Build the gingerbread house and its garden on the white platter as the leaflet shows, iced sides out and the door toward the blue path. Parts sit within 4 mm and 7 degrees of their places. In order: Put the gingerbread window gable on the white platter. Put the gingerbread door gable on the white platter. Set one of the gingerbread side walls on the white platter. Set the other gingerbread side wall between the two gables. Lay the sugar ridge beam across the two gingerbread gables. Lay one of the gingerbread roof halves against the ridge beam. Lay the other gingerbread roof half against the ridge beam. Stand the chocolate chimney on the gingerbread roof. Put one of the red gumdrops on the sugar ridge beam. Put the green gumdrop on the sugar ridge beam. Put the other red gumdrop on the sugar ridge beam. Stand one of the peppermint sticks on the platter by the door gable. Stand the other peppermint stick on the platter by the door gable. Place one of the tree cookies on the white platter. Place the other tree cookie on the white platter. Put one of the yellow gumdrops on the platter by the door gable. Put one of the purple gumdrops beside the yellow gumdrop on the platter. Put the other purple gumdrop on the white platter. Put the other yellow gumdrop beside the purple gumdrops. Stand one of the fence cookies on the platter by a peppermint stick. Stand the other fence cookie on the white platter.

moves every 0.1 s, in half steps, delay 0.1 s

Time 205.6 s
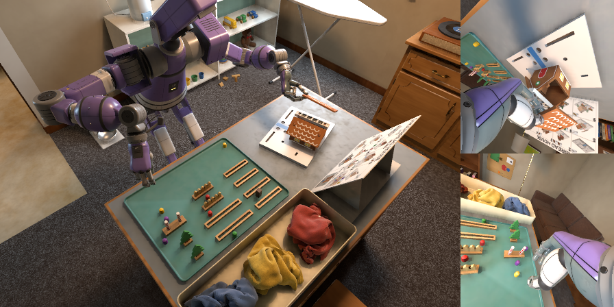C549 R431703397503600503510503401033t515522625i524571626m506571625r490540566e351658437 L582702508577501436545428553001t515462624i525448625m510445625r490457556e515713603

R474506496495490503500 L504558513500492498500t505468485i495512495
R484504497 L499550504500492498500e471526493
R492502497500498500500 L495540495
R498500498 L490528488t506469485i497515493
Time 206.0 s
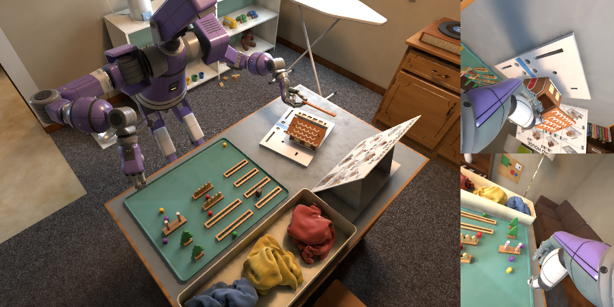C549 R423705396500600500521500402033t515522625i524571626m506571625r490540566e345661442 L584716512582500442539427555001t515462624i523447626m509445625r490457556e508718604

L492518487
L493510491
hold
hold
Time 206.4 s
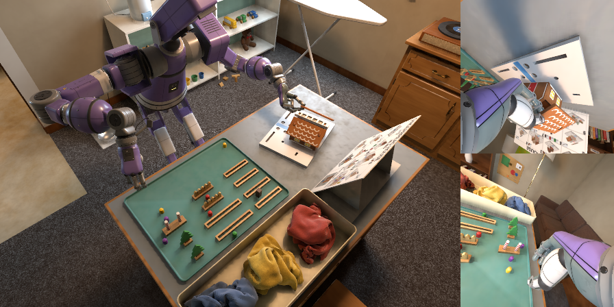C549 R423705395500600500521500402033t515522625i524571626m506571625r490540566e345662442 L583721510582500443539426556001t516462625i524447626m509446625r490457556e506720602

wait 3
L500500498498500500500
L501500496496500499500i496514494m496516491
L501502496494502499500
L499504496492502501500
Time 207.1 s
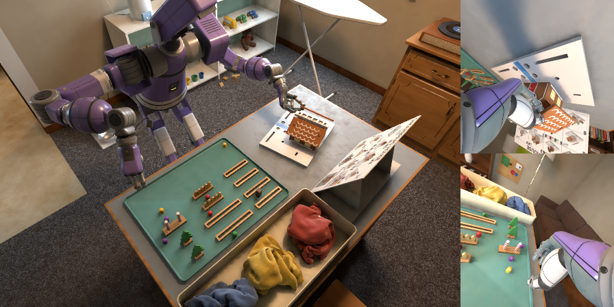C549 R423705395500600500521500402033t515522625i524571626m506571625r490540566e345662442 L583721510582499443539427557001t516462625i524446626m508446625r490457556e506721602

L499506496488502500500i497516493m501511494
L499504496488502498500i498517492m502509495
L497506495488502498500
L495508493490502500500t504469485i497516493m498513493
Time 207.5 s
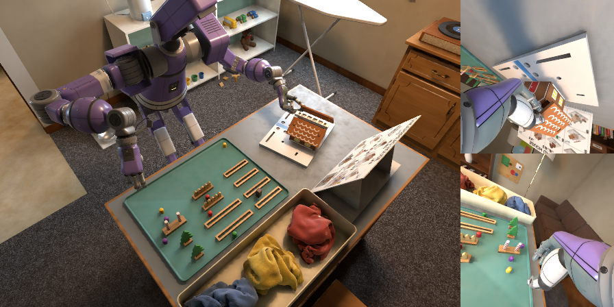C549 R423705395500600500521500402033t515522625i524571626m506571625r490540566e345662442 L583721509581495442539431561001t517462625i523445626m507446625r490457556e504722602

L495508491i494511495m497516491
L495508491498500500500e492512489
L497508493i496514494m500513493
L499504496m496516491
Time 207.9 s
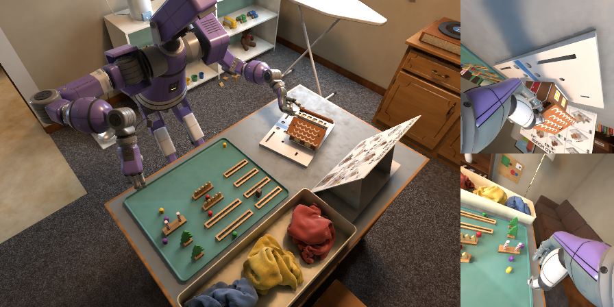C549 R423705395500600500521500402033t515522625i524571626m506571625r490540566e345662442 L582723507581492441540434564001t517462625i524446626m509446625r490457556e502723601

hold
Lm499513493
Lm502510495
hold
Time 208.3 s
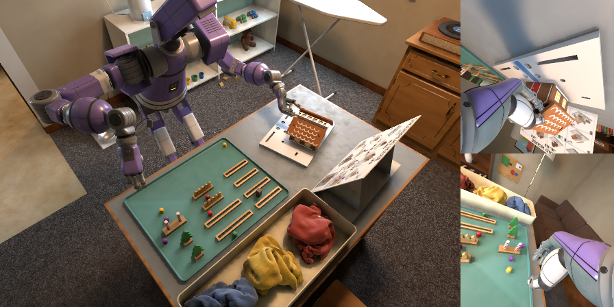C549 R423705395500600500521500402033t515522625i524571626m506571625r490540566e345662442 L581724507581492442540434564001t517462625i526446626m503447625r490457556e502724600

hold
Lt503469485m499513492
L500502502502502498500
L500502500505502497500
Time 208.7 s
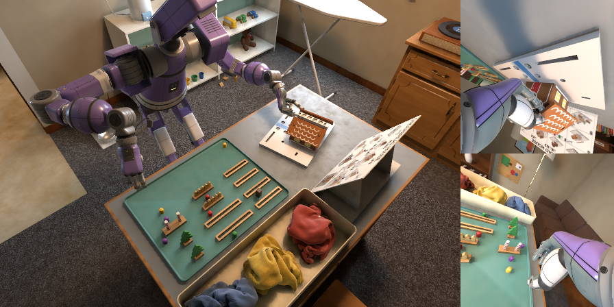C549 R423705395500600500521500402033t515522625i524571626m506571625r490540566e345662442 L581724507581492441540434564001t517462625i526446626m506446625r490457556e502724600

L500502500505500495500m502511494
L498502498505500495500
L498502498505500497500
L498502498i494515493m499513493
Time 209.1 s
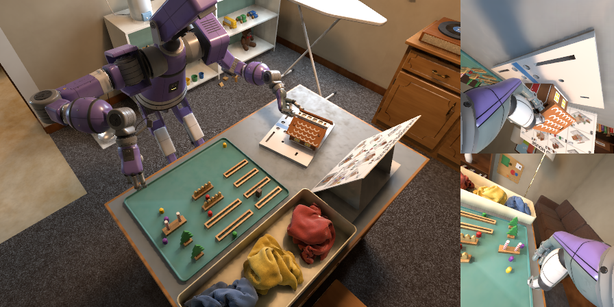C549 R423705395500600500521500402033t515522625i524571626m506571625r490540566e345662442 L581724507580492441538431561001t517462624i526446626m506446625r490457556e502724601

L498502498502500498500
L496504497
L496504497t502470485i497518492
L498504498
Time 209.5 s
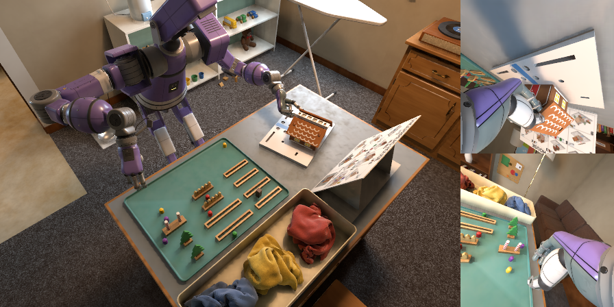C549 R423705395500600500521500402033t515522625i524571626m506571625r490540566e345662442 L581725506580492440538429560001t517461624i522444626m505447625r490457556e502724600

L498504498i499520491m500511494
L497504495t501471486i502521491m500510495
L497504495
L500500500t498469485i495515493m499512493
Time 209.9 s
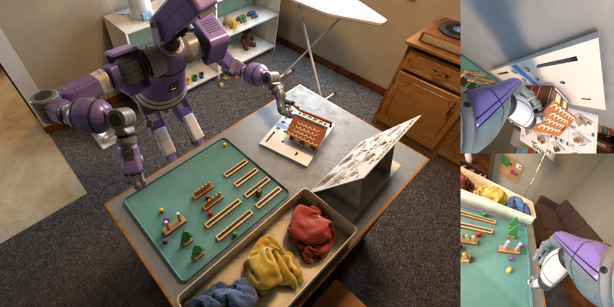C549 R423705395500600500521500402033t515522625i524571626m506571625r490540566e345662442 L580725505580492440537429560001t519462624i525446626m507447625r490457556e502724600

L502500502
hold
Li498517493
hold
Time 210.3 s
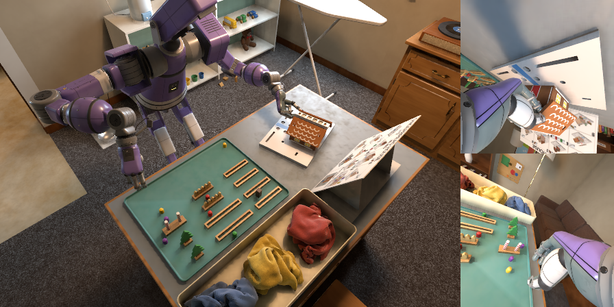C549 R423705395500600500521500402033t515522625i524571626m506571625r490540566e345662442 L580725505580492440538430560001t518462624i522445626m509447625r490457556e502724600

hold
hold
L500500500500500498500
L500500500501500496500t497470486i497516493m496513493
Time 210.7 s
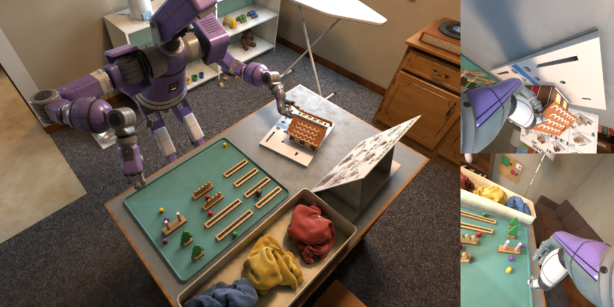C549 R423705395500600500521500402033t515522625i524571626m506571625r490540566e345662442 L580725505580492440538430560001t518462624i523445626m509447625r490457556e502724600

L500500500501502494500
L500500500501502492500
L500500500501504492500
L500498502501504494500
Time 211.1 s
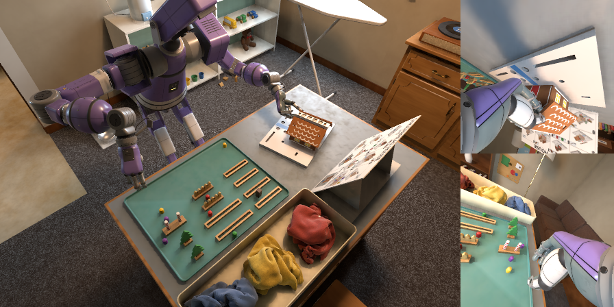C549 R423705395500600500521500402033t515522625i524571626m506571625r490540566e345662442 L580725505579489440535428559001t518462625i523445626m509447625r490457556e502724601

L502498502501504494500
L502500502503504494500e512482514
L500502500505504497500e517476517
L500500500e519476517
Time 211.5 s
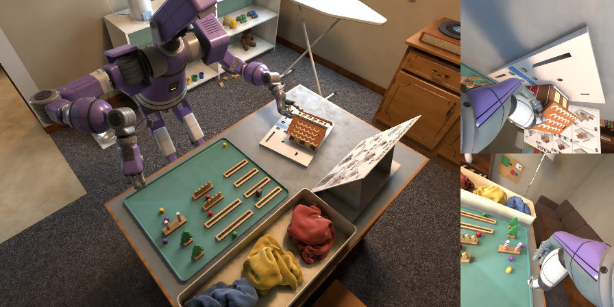C549 R423705395500600500521500402033t515522625i524571626m506571625r490540566e345661442 L580725506577487437534425557001t518462625i523445626m508447625r490457556e503721603

L500500500502504502500t497469485i498515493
L498500500504504503500
hold
L500502500504502501500t497469485i497511495
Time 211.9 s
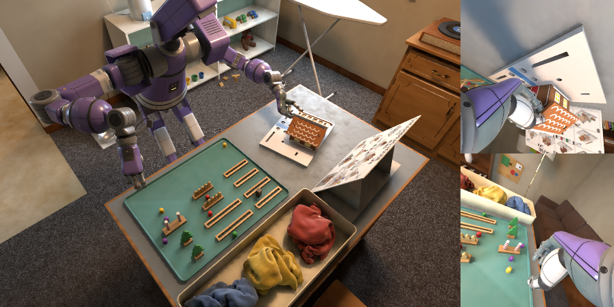C549 R423705395500600500521500402033t515522625i524571626m506571625r490540566e345662442 L580725506575489435536424555001t518462625i525446625m509447625r490457556e506717606

L500502500502502502500
L500500500498500500500
hold
hold
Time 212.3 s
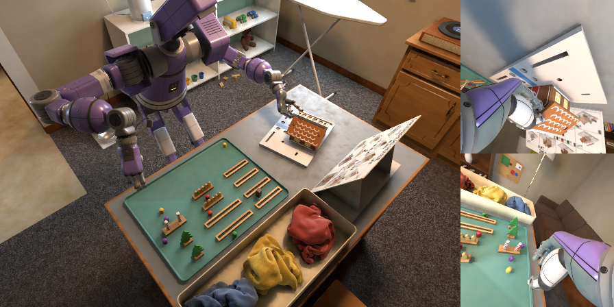C549 R423705395500600500521500402033t515522625i524571626m506571625r490540566e345662442 L580725506575489434537424554001t517462625i525446625m509446625r490457556e507717606

hold
hold
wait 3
L502500500498500500500i496511496m496514492
L502500500496502497500e507488509
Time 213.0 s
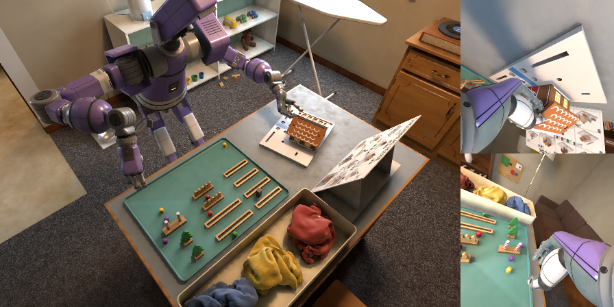C549 R423705395500600500521500402033t515522625i524571626m506571625r490540566e345662442 L580725506575489434536424554001t517462625i525446625m509446625r490457556e507717606

L500500500494504497500e512478514
L500500498494504497500i497513494m498513492e516474517
L500500498496504497500
Le514474512
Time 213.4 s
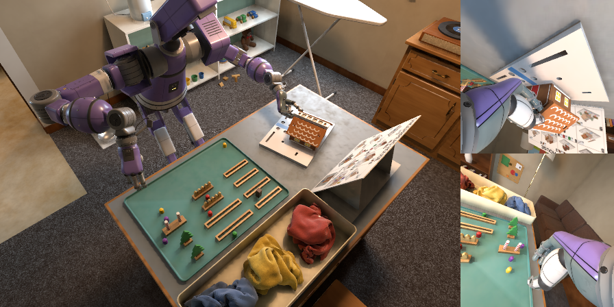C549 R423705395500600500521500402033t515522625i524571626m506571625r490540566e345662442 L580725505573485433536425556001t516462624i524446626m506446625r490457556e509713608

L500500500498502500500i497512495m500513493
L500500500498502502500e515476510
L498500500499502504500
L498500498m497515492
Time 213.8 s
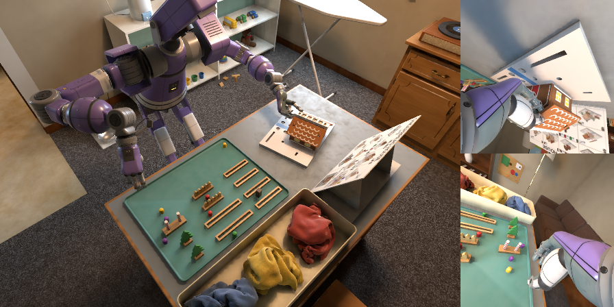C549 R423705395500600500521500402033t515522625i524571626m506571625r490540566e345661442 L580725505572485432538426556001t516462624i524446625m508445625r490457556e512708611

L498502498
L498502498500502500500
L498502498502502502500m505509496
hold
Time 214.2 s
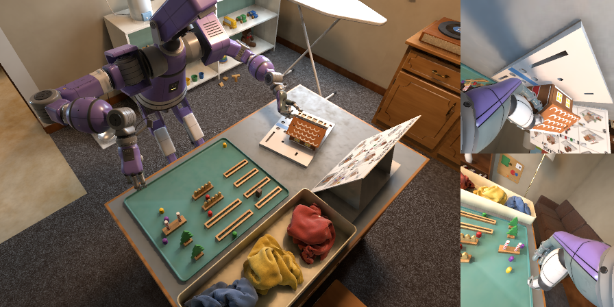C549 R423705395500600500521500402033t515522625i524571626m506571625r490540566e345662442 L580725505572486432539427556001t514462624i524446625m501446625r490457556e513707611

Li497512495m504511494
Lm500515492
hold
hold
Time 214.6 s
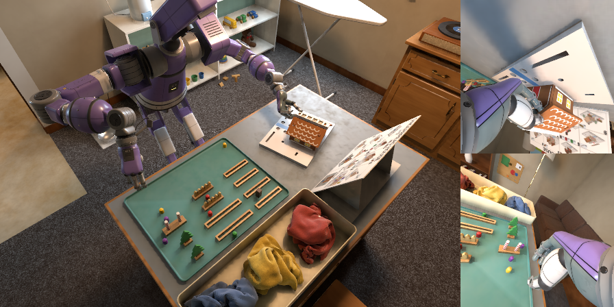C549 R423705395500600500521500402033t515522625i524571626m506571625r490540566e345662442 L580726505572487431540427555001t514462624i524446625m504445626r490457556e513707611

Lm502513493
L500502500496500501500
L498502498493500503500
L498504498493502503500
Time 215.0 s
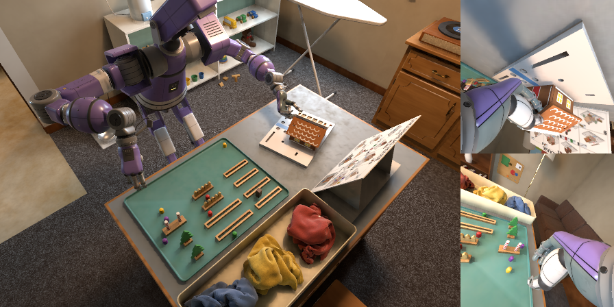C549 R423705395500600500521500402033t515522625i524571626m506571625r490540566e345662442 L580726505572486432540428557001t514462624i524446625m503445626r490457556e513707611

L496506497493502503500
L496506497493500505500e500500500
L500500500500500500500e500500500
hold
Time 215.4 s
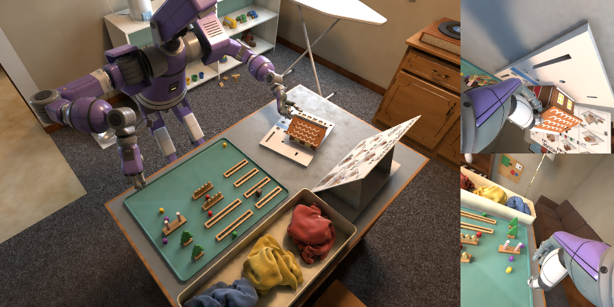C549 R423705396500600500521500402033t515522625i524571626m506571625r490540566e345662442 L580726505572485432542432560001t513462624i523447625m503445626r490457556e513707611

hold
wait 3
Lt502472488
Lt500487495i499505498m501506497
Lt500501500i500499500m500499500
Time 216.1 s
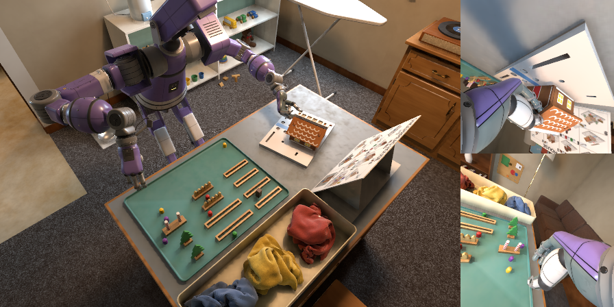C549 R423705395500600500521500402033t515522625i524571626m506571625r490540566e345662442 L580726505572485432541430558001t513462624i523447625m503445626r490457556e513707611

L498500500
Lt500501500i500498500m499498500
Lt500501499i500497500m499498500
Lt500502499i500495500m499496500
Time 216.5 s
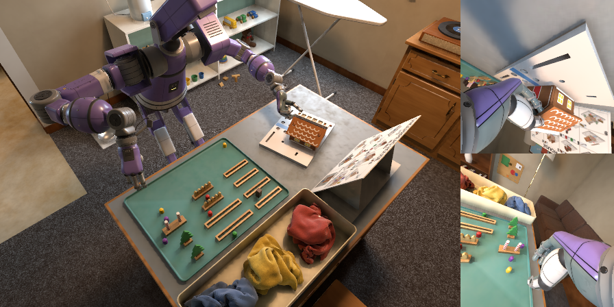C549 R423705395500600500521500402033t515522625i524571626m506571625r490540566e345662442 L580726505571485432541430558006t514465625i523446625m503443626r490457556e513707611

Lt501508500i501487501m501491500r500502504
Li500488500m502493500r500503506
Lt501505500i500493500r500503507
Li500498500m502499500r500501506
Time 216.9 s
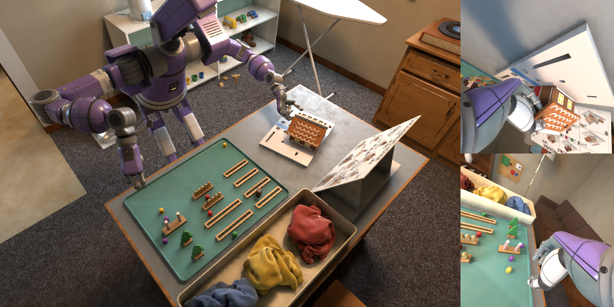C549 R423705395500600500521500402033t515522625i524571626m506571625r490540566e345662442 L580726505571485432541430558021t514471624i524436625m504435626r490459559e513707611

hold
Li500501500
Lr500500501
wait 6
L495500507500500502500
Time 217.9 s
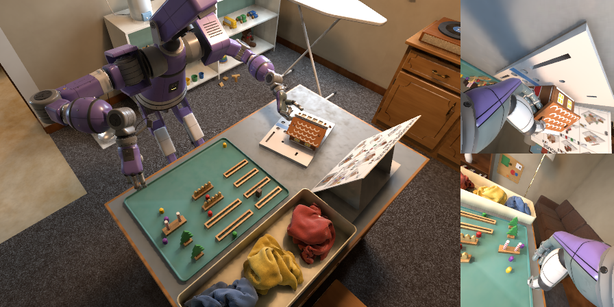C549 R423705395500600500521500402033t515522625i524571626m506571625r490540566e345662442 L580726505571485432541430558023t515472624i524434625m506435626r490460566e513707611

L485500516501498504500t500501500i500499500m501499499
L473500528501494508500
L468498537500492512500m501498500
L474492532499490520500
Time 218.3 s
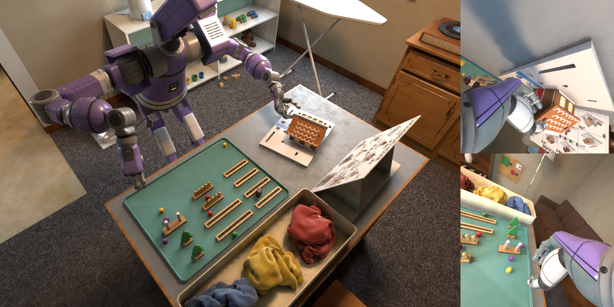C549 R423705395500600500521500402033t515522625i524571626m506571625r490540566e345662442 L576726509574489434543432559025t515473624i524433625m506434625r490460566e509706614

L489486518498486524500
L499482508500484526500
L503482505499484528500t500501500i500499500
L506480503499484528500
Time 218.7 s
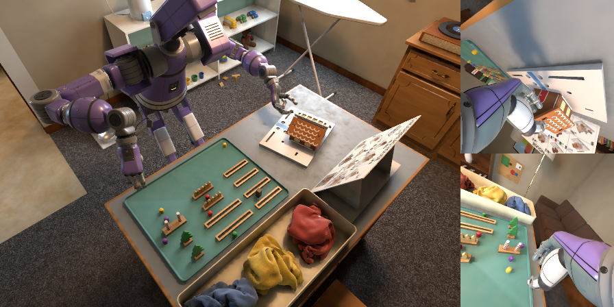C549 R423705395500600500521500402033t515522625i524571626m506571625r490540566e345662442 L574724514581502441548440564026t515473624i524433625m507433625r490460566e504707616

L506478503500484526500
L503480505500484526500
L503480505500484526500
L506478503499484528500e521504483
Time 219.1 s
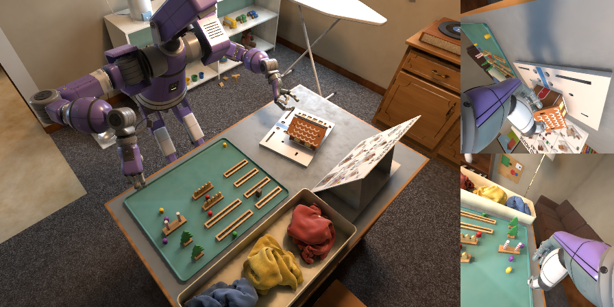C549 R423705395500600500521500402033t515522625i524571626m506571625r490540566e345662442 L575720515585519451551451570027t515474624i524432625m507433625r490460566e505709613

L506478503499484528500m500499500
L506478503499484528500
L506480503500484526500t500501500i500499500
L506480503500484526500
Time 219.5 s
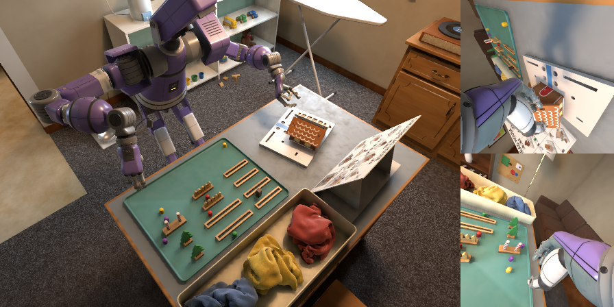C549 R423705395500600500521500402033t515522625i524571626m506571625r490540566e345661442 L576716516585536461552462577027t514474624i524432625m507432625r490460566e511709610

L506480501500486526500
L506482499500486526500
L509482497499484528500m500499500
L511484494499484528500
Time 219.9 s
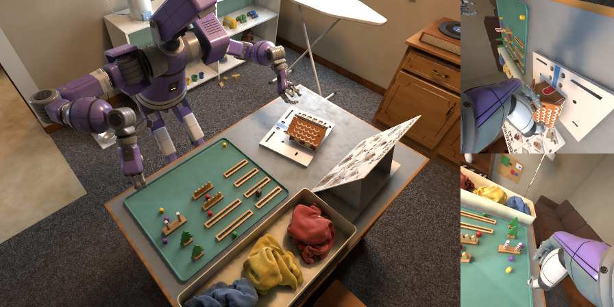C549 R423705395500600500521500402033t515522625i524571626m506571625r490540566e345661442 L577713517580553471549472582029t514475624i524431625m507432625r490460566e518706608

L511486492500484526500
L512486488500484526500
L512486486500486526500
L513488484499486528500
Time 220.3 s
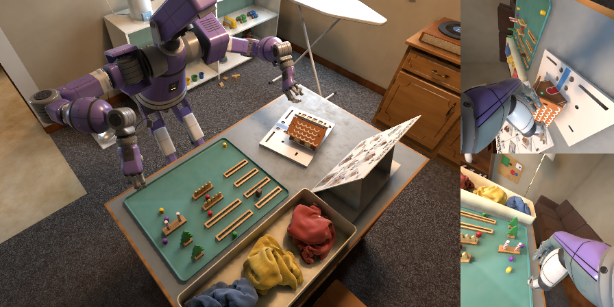C549 R423705395500600500521500402033t515522625i524571626m506571625r490540566e345661442 L579710515570568479544482588029t514475624i524431625m507431625r490460566e526699605

L513488482499486528500t501501500
L513486482500484526500
L512486486500484526500
L514486486500484526500
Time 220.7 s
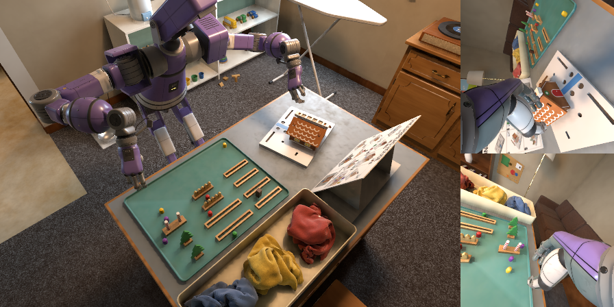C549 R423705395500600500521500402033t515522625i524571626m506571625r490540566e345661442 L582708511557581487536490593030t515476624i524431625m507431625r490460566e534690602

L515488484500486526500
L515490482498486526500
L515488484497484528500i500499500e523442483
L516488486498484526500e520470477
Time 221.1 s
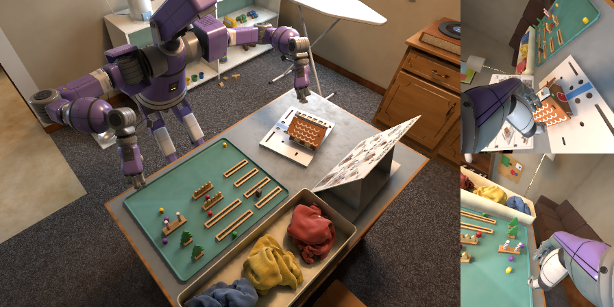C549 R423705395500600500521500402033t515522625i524571626m506571625r490540566e345661442 L584706508541591492527496596030t515476624i524431625m507431625r490460566e540677599

L516488488498486524500
L512490486498488522500
L510492485501488520500
L510492487501488518500
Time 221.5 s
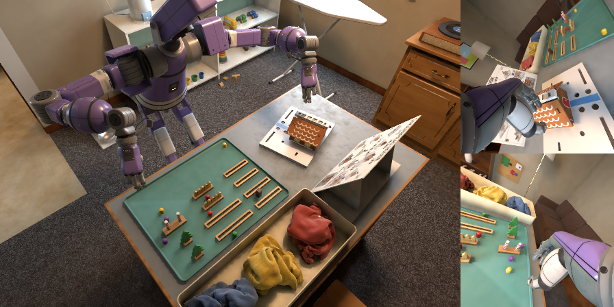C549 R423704395500600500521500402033t515522625i524571626m506571625r490540566e345662442 L586704506525597495517501599030t515476624i524430625m507431625r490460566e544677592

L510494491499490516500
L507496493500494512500
L505496497501496506500
L502498498499498504500
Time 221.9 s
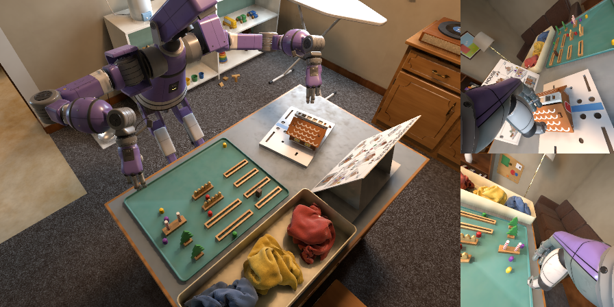C549 R423705395500600500521500402033t515522625i524571626m506571625r490540566e345662442 L588703504514599496511502599030t515476624i524430625m507431625r490460566e546681585

hold
L500500500500500500500
hold
hold
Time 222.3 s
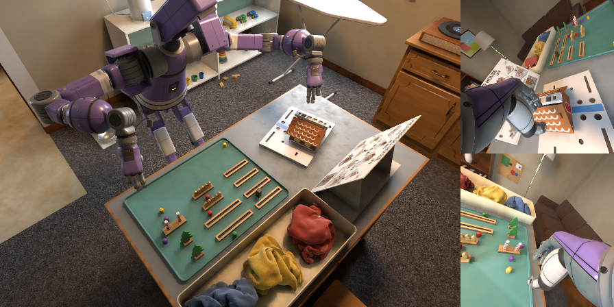C549 R423705395500600500521500402033t515522625i524571626m506571625r490540566e345662442 L588702504513599496510503599030t515476624i524430625m507431625r490460566e547682585

B500500496
B501498487
B501497474
B502495461
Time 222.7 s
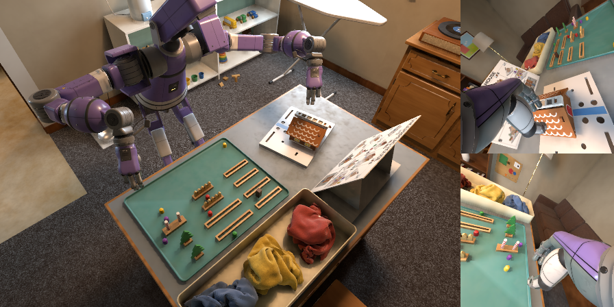C549 R419704395500600500518500402033t515522625i524571626m506571625r490540566e343662443 L587703500513599496513503599030t515476624i524430625m507431625r490460566e547681582

B503494449
B503492439
B503491433
B504491426
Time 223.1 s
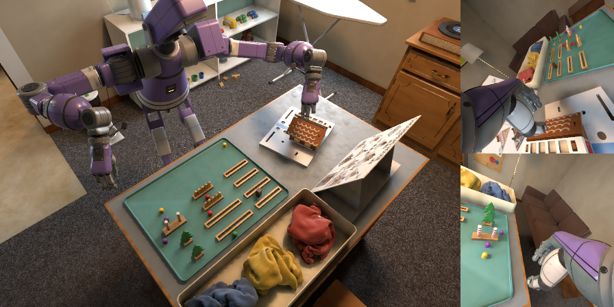C549 R394705396500600500503500400033t515522625i524571626m506571625r490540566e329662453 L577703472512599494528502596030t515476624i524430625m507431625r490460566e550681563

B504491423
B504490422
B503490426
B503491428
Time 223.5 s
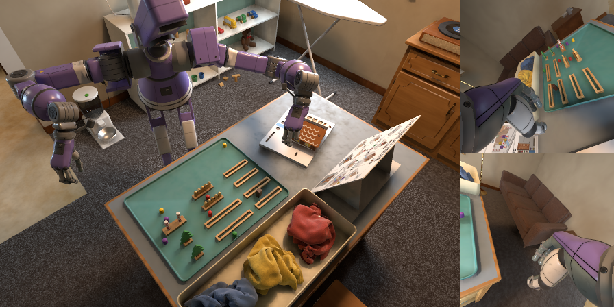C549 R360705403500600500480500402033t515522625i524571626m506571625r490540566e309662474 L555703437511599491549502587030t515476624i524430625m507431625r490460566e549682531

B503492435
B503493445
B502494455
B502496468
